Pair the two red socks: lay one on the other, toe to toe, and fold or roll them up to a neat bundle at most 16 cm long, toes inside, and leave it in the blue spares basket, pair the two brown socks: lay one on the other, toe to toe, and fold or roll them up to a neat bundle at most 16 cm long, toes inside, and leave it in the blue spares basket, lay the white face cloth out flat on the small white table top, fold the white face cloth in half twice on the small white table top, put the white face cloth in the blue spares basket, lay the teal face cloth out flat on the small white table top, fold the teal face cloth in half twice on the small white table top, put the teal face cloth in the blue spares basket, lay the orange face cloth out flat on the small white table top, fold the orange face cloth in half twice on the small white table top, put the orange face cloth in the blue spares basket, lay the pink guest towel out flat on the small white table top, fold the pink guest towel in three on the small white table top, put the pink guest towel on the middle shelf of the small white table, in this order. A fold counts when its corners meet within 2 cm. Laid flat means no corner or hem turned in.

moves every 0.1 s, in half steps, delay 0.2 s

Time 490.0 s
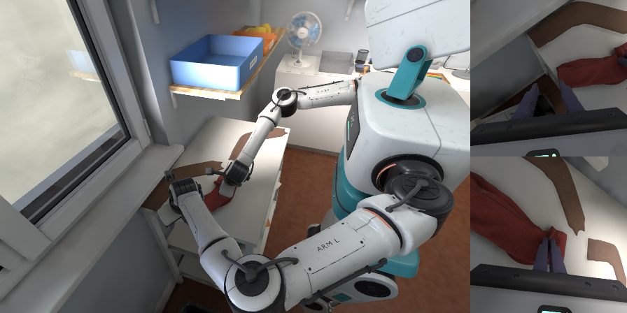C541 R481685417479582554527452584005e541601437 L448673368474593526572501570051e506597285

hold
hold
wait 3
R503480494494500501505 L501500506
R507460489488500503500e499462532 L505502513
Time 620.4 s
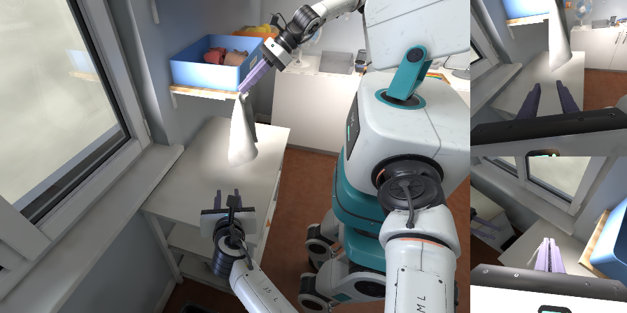C541 R503584431433573490481496598003e611530482 L493636366493544590600499508040e541592247

hold
hold
hold
hold
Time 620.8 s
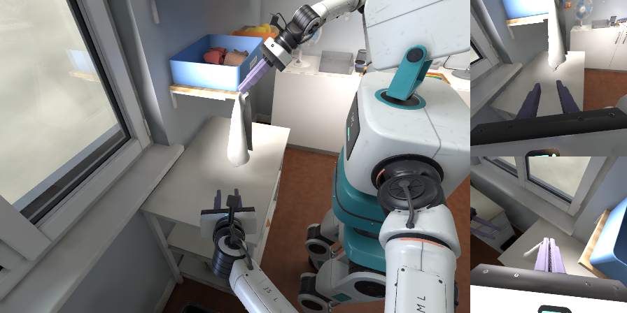C541 R503584431433573490481496598003e611530482 L493636366493544590600499508040e541592247

hold
hold
hold
hold
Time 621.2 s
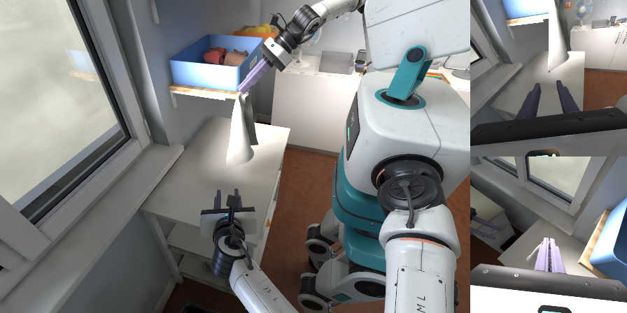C541 R503584431433573490481496598003e611530482 L493636366493544590600499508040e541592247

hold
hold
hold
hold
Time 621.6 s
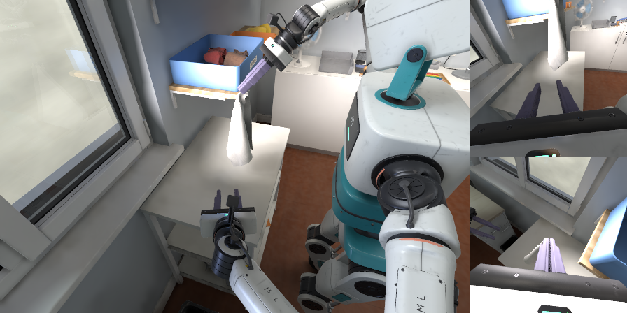C541 R503584431433573490481496598003e611530482 L493636366493544590600499508040e541592247

hold
hold
hold
hold
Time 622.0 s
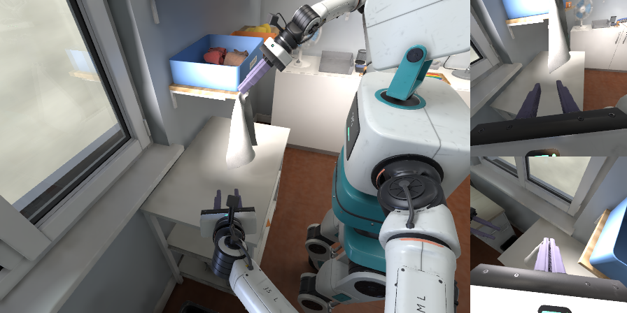C541 R503584431433573490481496598003e611530482 L493636366493544590600499508040e541592247

hold
hold
hold
hold
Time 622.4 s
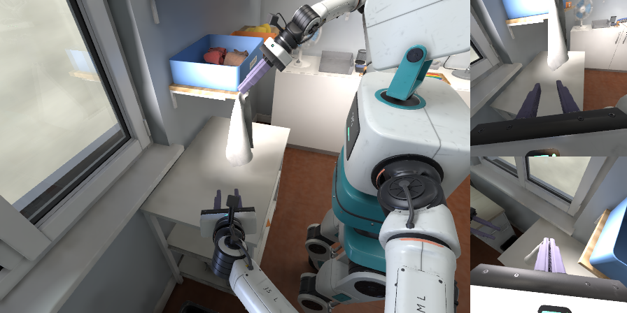C541 R503584431433573490481496598003e611530482 L493636366493544590600499508040e541592247

hold
hold
hold
hold
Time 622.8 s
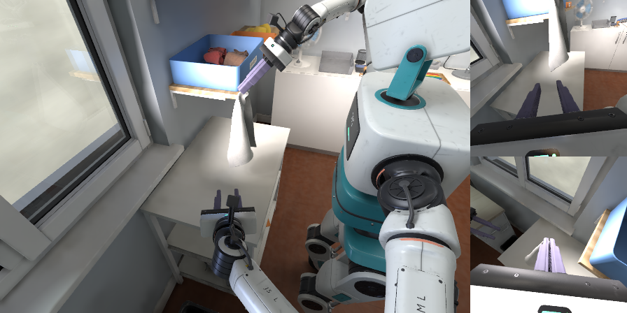C541 R503584431433573490481496598003e611530482 L493636366493544590600499508040e541592247

hold
hold
hold
hold
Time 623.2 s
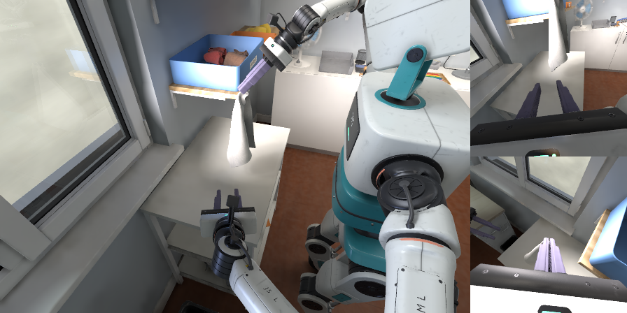C541 R503584431433573490481496598003e611530482 L493636366493544590600499508040e541592247

hold
hold
hold
hold
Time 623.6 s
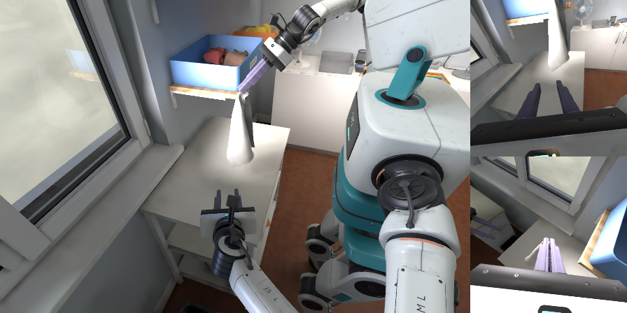C541 R503584431433573490481496598003e611530482 L493636366493544590600499508040e541592247

hold
hold
hold
hold
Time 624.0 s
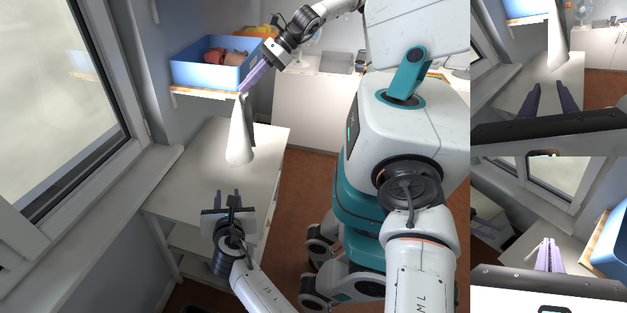C541 R503584431433573490481496598003e611530482 L493636366493544590600499508040e541592247

hold
hold
hold
hold
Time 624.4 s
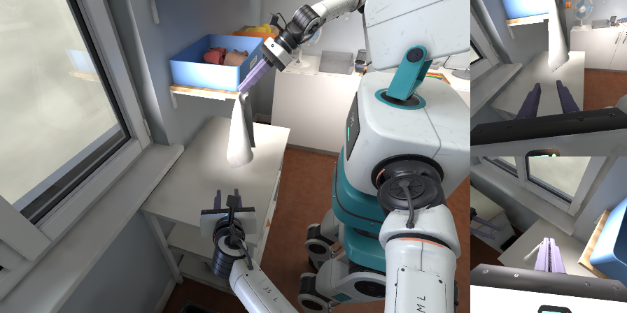C541 R503584431433573490481496598003e611530482 L493636366493544590600499508040e541592247

hold
hold
hold
hold
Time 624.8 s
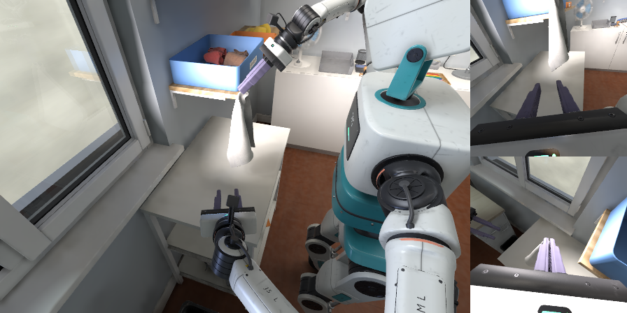C541 R503584431433573490481496598003e611530482 L493636366493544590600499508040e541592247

hold
hold
hold
hold
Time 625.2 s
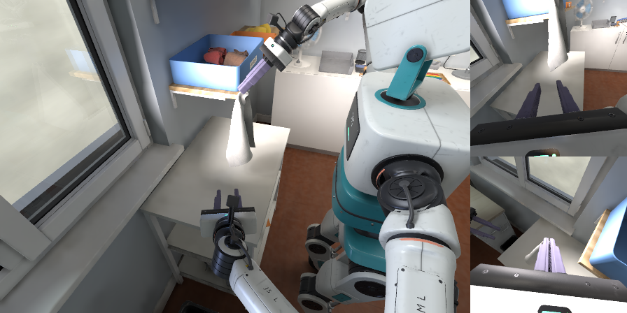C541 R503584431433573490481496598003e611530482 L493636366493544590600499508040e541592247

hold
hold
hold
hold
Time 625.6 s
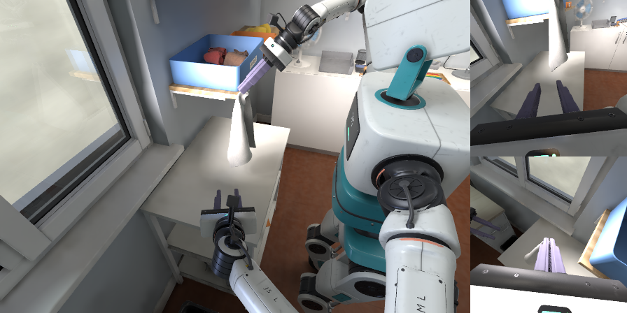C541 R503584431433573490481496598003e611530482 L493636366493544590600499508040e541592247

hold
hold
hold
hold
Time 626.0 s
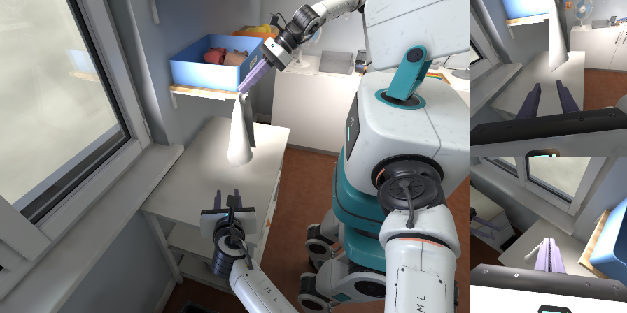C541 R503584431433573490481496598003e611530482 L493636366493544590600499508040e541592247

hold
hold
hold
hold
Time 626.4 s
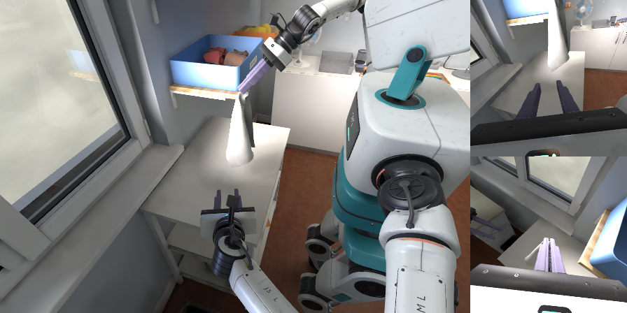C541 R503584431433573490481496598003e611530482 L493636366493544590600499508040e541592247

hold
R508500499498494504500
R516500498497486510500
R526500499497480514500
R532502499494476515500
R532502497492476515500
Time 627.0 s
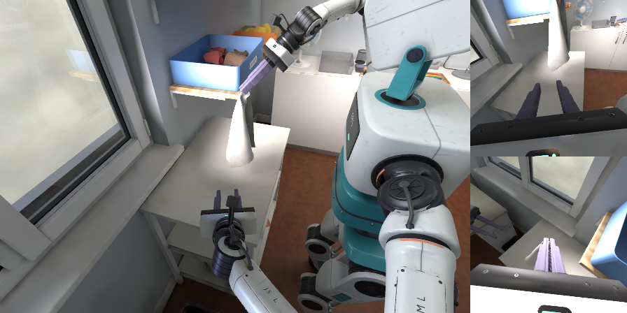C541 R504584431431571486476496597003e614533485 L493636366493544590600499508040e541592247

R533502495492476515500
R534502498492476517500
R534500500492476517500
R534500500490476515500
